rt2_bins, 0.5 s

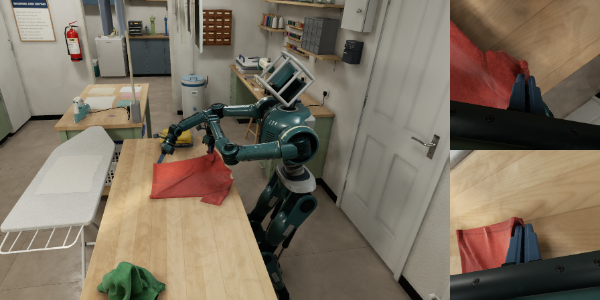R 685 -158 934, 50 34 -79, 3 -92 -38, 2. L 382 -203 973, 0 -22 -97, -75 -65 15, 3. Base. Camera 611 1366 1790, -17 -87 -46, -98 18 2

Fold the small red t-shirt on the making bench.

0 129 126 126 136 130 124 255 128 123 124 129 128 130 252 128 128 128
